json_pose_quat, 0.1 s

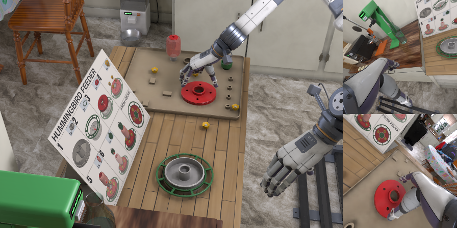R 394 -603 58, 0 -1 -100, 91 -42 0, 96, tips 15 -12 123, 23 105 125, 6 106 125, -10 40 66, -22 39 60. L 457 47 272, 0 0 -100, -100 0 0, 96, tips 15 12 123, 21 -106 124, 4 -106 125, -13 -107 122, -28 -104 102. Base. Camera 958 630 1099, -26 -70 -66, -94 35 0
{"right": {"position": [0.394, -0.603, 0.058], "rotation": [0.003, 0.843, 0.537, -0.001], "gripper": 0.096, "thumb": [0.015, -0.012, 0.123], "index": [0.023, 0.105, 0.125], "middle": [0.006, 0.106, 0.125], "ring": [-0.010, 0.040, 0.066], "little": [-0.022, 0.039, 0.060]}, "left": {"position": [0.457, 0.047, 0.272], "rotation": [0.000, 0.707, -0.707, 0.000], "gripper": 0.096, "thumb": [0.015, 0.012, 0.123], "index": [0.021, -0.106, 0.124], "middle": [0.004, -0.106, 0.125], "ring": [-0.013, -0.107, 0.122], "little": [-0.028, -0.104, 0.102]}, "base": [0.000, 0.000, 0.000]}

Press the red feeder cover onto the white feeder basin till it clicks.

{"right": {"position": [0.394, -0.604, 0.055], "gripper": 0.080, "thumb": [0.015, -0.001, 0.124], "index": [0.024, 0.093, 0.125], "middle": [0.006, 0.093, 0.125], "little": [-0.021, 0.039, 0.059]}}
